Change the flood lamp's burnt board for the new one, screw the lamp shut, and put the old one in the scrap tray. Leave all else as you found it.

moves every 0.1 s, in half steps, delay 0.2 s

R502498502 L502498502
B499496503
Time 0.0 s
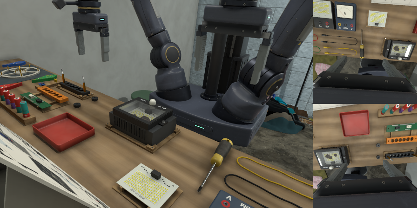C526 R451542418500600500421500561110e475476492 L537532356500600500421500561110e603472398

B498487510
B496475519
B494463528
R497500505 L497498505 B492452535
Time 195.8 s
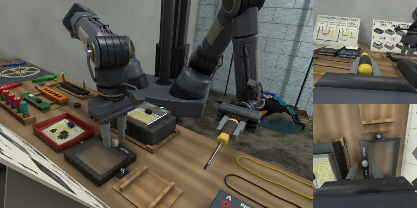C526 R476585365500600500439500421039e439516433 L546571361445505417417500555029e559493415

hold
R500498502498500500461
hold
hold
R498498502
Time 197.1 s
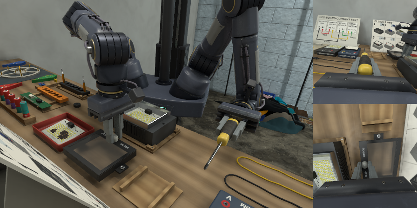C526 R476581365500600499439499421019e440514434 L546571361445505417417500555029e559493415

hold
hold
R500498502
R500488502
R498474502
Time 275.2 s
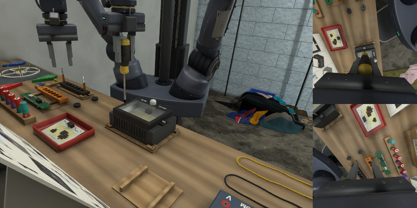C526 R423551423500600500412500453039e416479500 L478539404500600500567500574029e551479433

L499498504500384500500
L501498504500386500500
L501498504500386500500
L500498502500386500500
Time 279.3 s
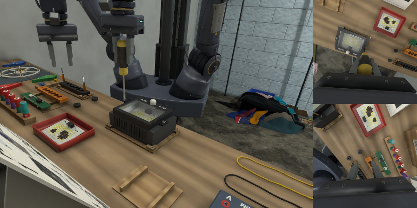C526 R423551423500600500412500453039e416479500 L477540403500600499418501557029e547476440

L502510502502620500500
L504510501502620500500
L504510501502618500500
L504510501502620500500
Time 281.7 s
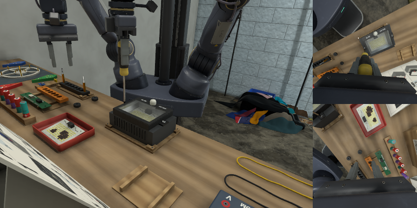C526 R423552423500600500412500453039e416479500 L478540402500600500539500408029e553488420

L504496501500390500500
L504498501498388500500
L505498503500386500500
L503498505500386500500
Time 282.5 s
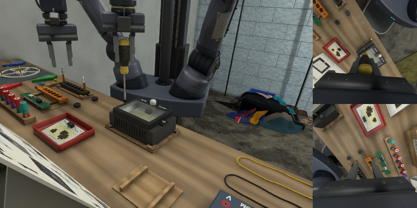C526 R423551423500600500412500453039e416479500 L478539404500600500592500539029e551480430

L501498504500386500500
L501500504500384500500
L501498504500386500500
L501498504500386500500
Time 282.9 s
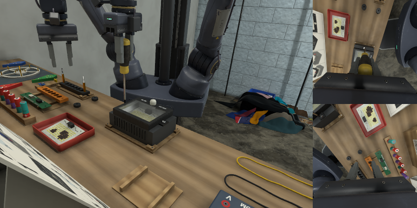C526 R423551423500600500412500453039e416479500 L478539404500600500532500595029e550478434

L501498504500386500500
L498498502500384500500
L498498502500386500500
L498498500500384500500
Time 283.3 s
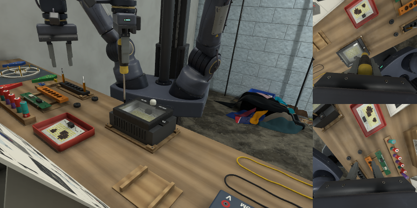C526 R423551423500600500412500453039e416479500 L477539404500600500451500587029e548476438

L498500500500384500500
L500500500500386500500
L500498500500388500500
L500498500500384500500
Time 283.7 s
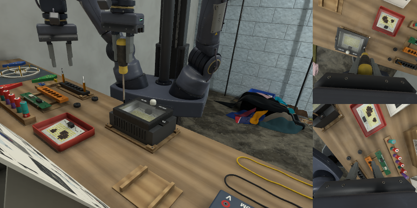C526 R423551423500600500412500453039e416479500 L477539403500600500402500521029e545475442

L500498500498384500500
L502498500498386500500
L504498499500386500500
L503500497500386500500
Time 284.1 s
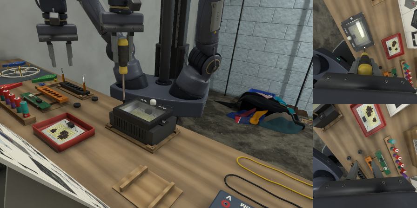C526 R423551423500600500412500453039e416479500 L477539403500600500420500441029e543474445

L502498498498386500500
L502498500498386500500
L504498501500388500500
L504498501500392500500
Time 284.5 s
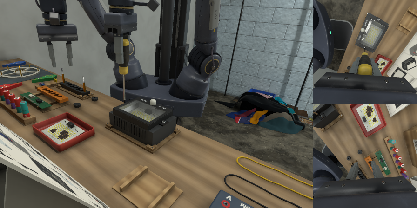C526 R423551423500600500412500453039e416479500 L477539403500600500491500400029e540473449

L504500501500420500500
L504504501498452500500
L502508502500480500500
L502510502
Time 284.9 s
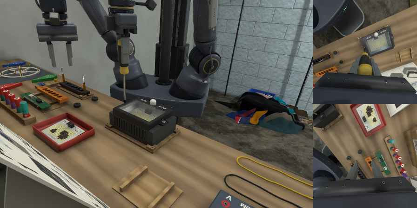C526 R423551423500600500412500453039e416479500 L478540403500600500548500412029e538472452

L502510502500500500500
hold
hold
L502508502500548500500
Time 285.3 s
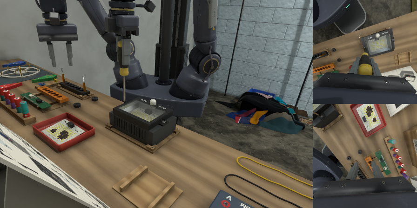C526 R423551423500600500412500453039e416479500 L478540403500600500551500414029e538472452

L500510502500596500500
L500510502500618500500
L500510502500622500500
L500510502500622500500
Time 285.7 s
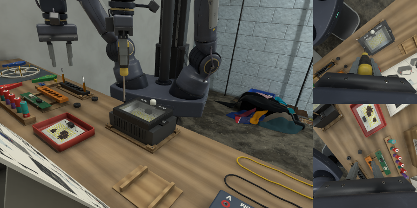C526 R423551423500600500412500453039e416479499 L477540403500600500499500400029e540473449

L502498502500476500500
hold
hold
hold
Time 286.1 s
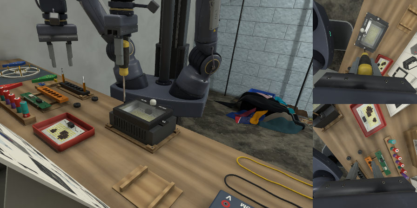C526 R423552423500600500412500453039e416479499 L477540403500600500484500401029e540473449

hold
L502498500500502500500
L502496498502506502500
L502496500502502502500
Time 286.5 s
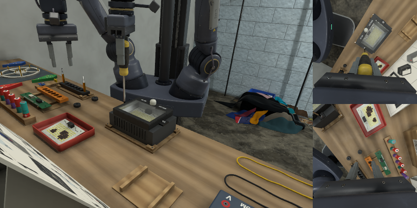C526 R423551423500600500412500453039e416479500 L477540403500600500486500401029e540473449

L502494502500496500500
L500494502498498500500
L502492502500504500500
L502494502500502500500
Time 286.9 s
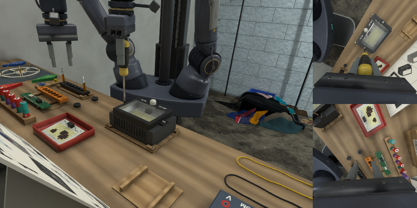C526 R423551423500600500412500453039e416479500 L477540402500600501486501401029e540473449

L502496502500498500500
hold
L502498502500498500500
hold
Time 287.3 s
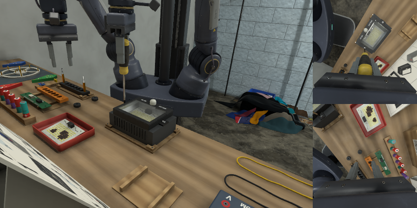C526 R423551423500600500412500453039e416479500 L477539402500600501486501401029e540473449

hold
Le505502493
Le512504481
Le518508471
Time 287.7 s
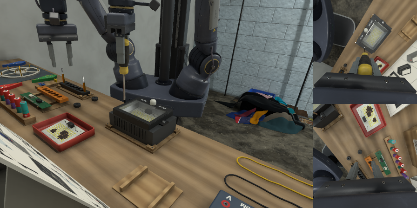C526 R423551423500600500412500453039e416479500 L477539402500600501487501401029e540473448

Le519510467
Le519510467
Le517510468
Le517514468
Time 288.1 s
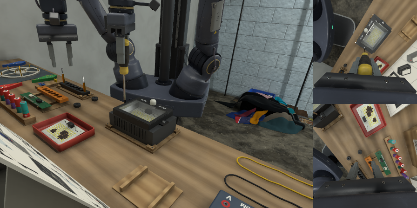C526 R423551423500600500412500453039e416479500 L477539402500600501487501401029e544475442

Le516516468
Le515516466
Le515516466
Le513518464
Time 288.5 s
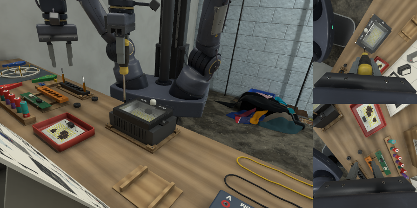C526 R423551423500600500412500453039e416479500 L477539402500600501487501401029e548478435

L500494502e510518469
L500476502e505510485
L502460500498502500500
L502454498496510501500
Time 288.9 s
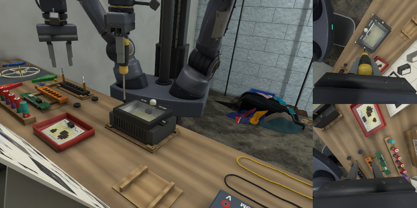C526 R423551423500600500412500453039e416479500 L477537402500600501487501401029e550481430

L500458492492522502500
L500472484486538503500
L501482477482552504500
L502488473480558504500
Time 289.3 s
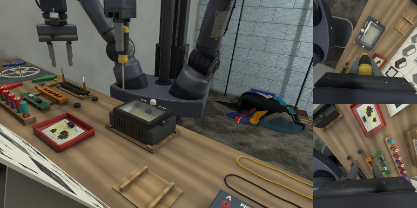C526 R423551423500600500412500453039e416479500 L477529400498600495471495404029e551480431

L500488473479562507500
L500486473479562507500
L500484473479562505500e530502498
L500486473477564505500e532504495
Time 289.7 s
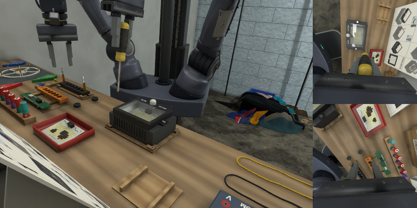C526 R423551423500600500412500453039e416479500 L477527394489598482433480428029e556479432

L501488475477562505500
L507492476479564505500
L517502476476562503500
L533514472467554497500
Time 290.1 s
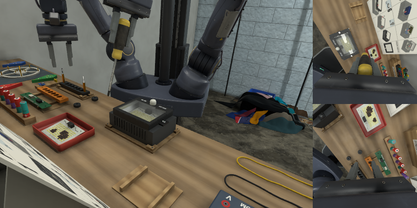C526 R423551423500600500412500453039e416479500 L477524388476594475410469471029e563480432

L547524471458546493500
L561536470450544488500
L567542471450542488500
L572546472450542488500
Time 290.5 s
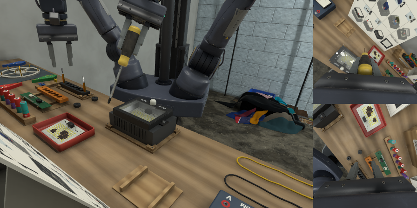C526 R423551423500600500412500453039e416479500 L486530382468585458405472515029e575477441

L572546472450542488500
L570544472450542488500
L564540476453540490500
L548528483463530492500
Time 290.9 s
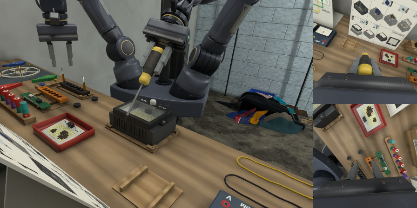C526 R423551423500600500412500453039e416479500 L501540376459570441414492550029e582474458

L534520488474520493500
L527516490481516496500
L525516491481516496500
L530520489479516496500e518510490
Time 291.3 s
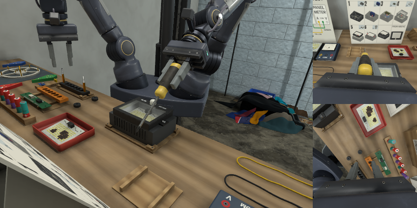C526 R423551423500600500412500453039e416479499 L509546373451559435424509565029e582473463

L550536483474516504500e533518474
L574554476468514511500e553532452
L586564473471502527500e573552431
L590572472478488540500e590582417
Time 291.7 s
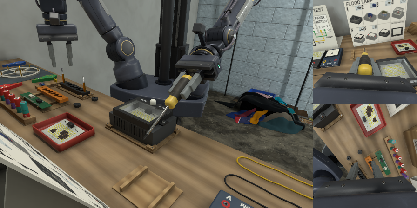C526 R423551423500600500412500453039e416479500 L519553369443545432432521570029e588477457

L592574470483482545500e605610420
L594576469485482544500
L579570477488484537500
L554560486491490526500
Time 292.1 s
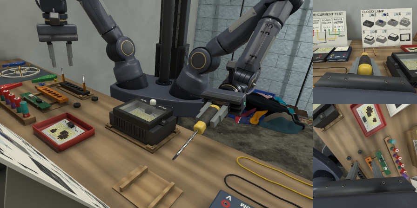C526 R423551423500600500412500453039e416479500 L539570363441517421421507561029e610499441

L529558494495494515500
L512556499
L502544502
L498530502
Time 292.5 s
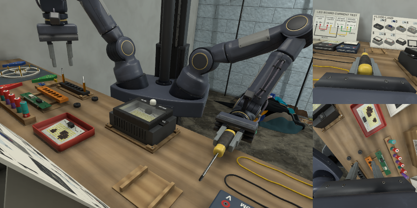C526 R423551423500600500412500453039e416479500 L546583361444506417417499556029e621519436

L498514502
hold
hold
L500500502500500500517
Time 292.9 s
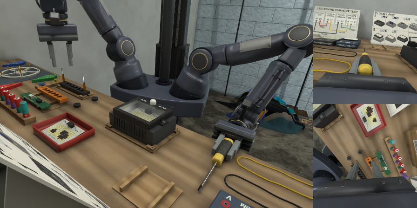C526 R423551423500600500412500453039e416479500 L546587361444506417417499556029e621523434

hold
hold
hold
hold
hold
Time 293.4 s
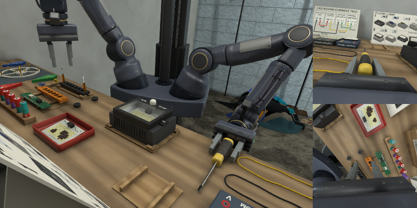C526 R423551423500600500412500453039e416479500 L546587361444506417417499556046e622523434

L498488502
L498472502
L500454502
L502436502
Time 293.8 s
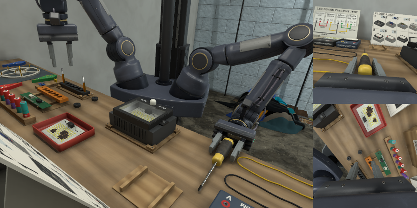C526 R423551423500600500412500453039e416479500 L546585361444506418417499556046e621521435

L501428504
L499426504e478432538
L499436504
L500450502
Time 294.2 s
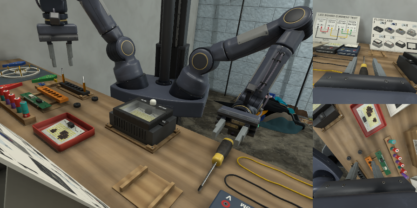C526 R423551423500600500412500453039e416479500 L546571361444506417417499556046e616506441

L502470502
L500486502
hold
hold
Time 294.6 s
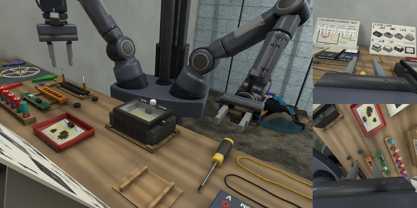C526 R423551423500600500412500453039e416479499 L547564361444506417417499556046e613500445

hold
hold
hold
hold
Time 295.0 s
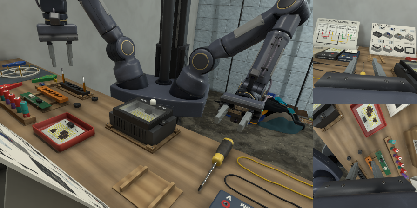C526 R423551423500600500412500453039e416479500 L547564361444506417417499556046e613500445

hold
hold
hold
hold
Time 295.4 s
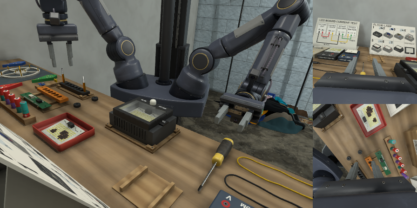C526 R423551423500600500412500453039e416479500 L547564361444506417417499556046e613500445

done
